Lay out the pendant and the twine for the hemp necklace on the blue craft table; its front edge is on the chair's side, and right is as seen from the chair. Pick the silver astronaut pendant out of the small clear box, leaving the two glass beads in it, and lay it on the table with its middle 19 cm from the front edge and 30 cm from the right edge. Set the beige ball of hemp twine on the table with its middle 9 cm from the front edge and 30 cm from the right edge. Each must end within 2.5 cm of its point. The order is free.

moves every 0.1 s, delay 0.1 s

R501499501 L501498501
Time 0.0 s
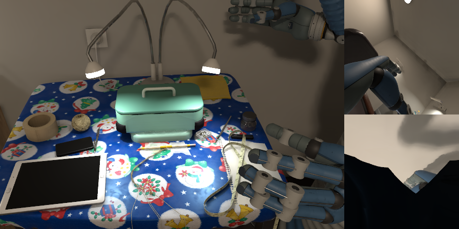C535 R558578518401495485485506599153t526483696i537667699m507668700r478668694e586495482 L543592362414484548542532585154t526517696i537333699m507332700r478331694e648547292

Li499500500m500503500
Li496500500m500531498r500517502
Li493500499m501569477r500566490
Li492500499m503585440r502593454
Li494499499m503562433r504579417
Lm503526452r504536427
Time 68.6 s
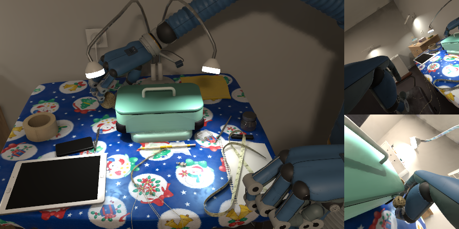C535 R442651503454589502428464440043t527540698i536611700m506606700r478605694e586544514 L547622347463593499593537500026t529461676i531389678m511430620r482436606e689588278

R519482522498523501500e521486462
R520485519499519501500e518488468
R515491513501512500500e511494482
Rt500513498i500493499m500494498r500498500e503499493
hold
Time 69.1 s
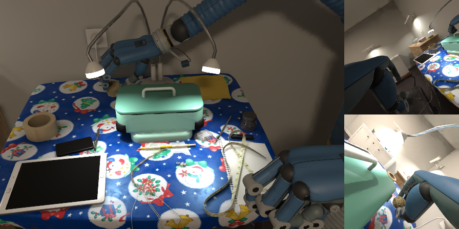C535 R447645511453587512416459465041t527540698i537610700m507604700r478604694e594537501 L547622347463593500593537500026t529461676i531389678m511430620r482436606e689588278

hold
Rt500510498i500494498
Rt500508498i500495498m500495498
Ri500495499
R508495504499503500500
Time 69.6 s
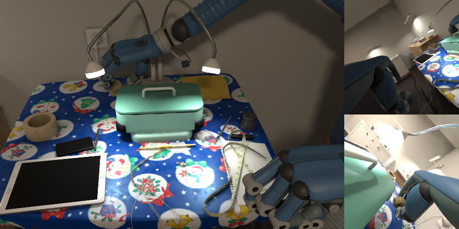C535 R448645512454588514415461465040t527541698i537609699m507604700r478602694e595536501 L547622347463593499593537500026t529461676i531389678m511430620r482436606e689588278

R519489509498510501500e512493484
R533484512497515502500t500510498i500495499e523485475
R543481513496516503500t500512498i500494499e530480472
R552482512496515503500e534477475
R558484511495514503500e537474481
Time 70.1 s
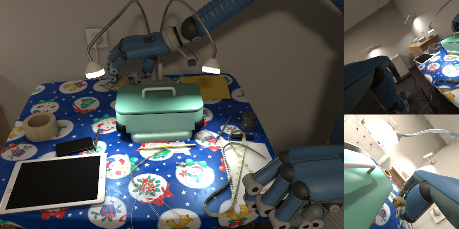C535 R456641515454587517412457478040t527540698i537609700m507604699r478602694e602531493 L547622347463593499593537500026t529461676i531389678m511430620r482436606e689588278

R563485511495514502500m501495498e539471488
R566486511495513502500e540469493
R567489511496513501500e540471494
R566496509497514501500e537477493
R565504507497515500500e532481494
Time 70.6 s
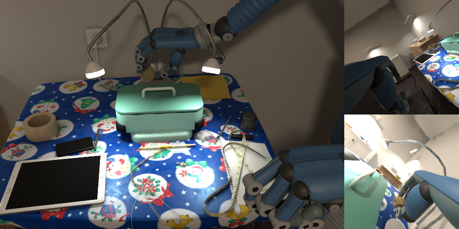C535 R481634519450585520414450498039t527541698i537609700m507604699r478602694e620519486 L547622347463593500593537500026t529461676i531389678m511430620r482436606e689587279

R565513505498515499500e527486495
R564520505500516498500e520490496
R561526506501516497500e512495496
R558527503501517497500e506499496
R555525499501517498500e501499500
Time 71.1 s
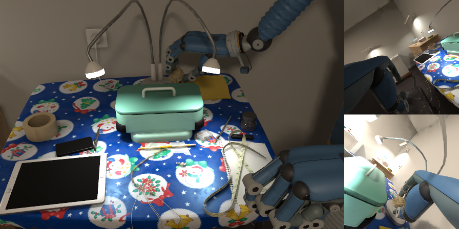C535 R507639522453584528417447519039t527541698i537609700m507604699r478602694e631513484 L547622347463593500593537500026t529461676i531389678m511430620r482436606e688587279

R552519491501518498500e500498503
R550512484502518498500e500497506
R545503475501518497500e497494514
R542494468501518497500e490492525
R538487461500518498500e481494533
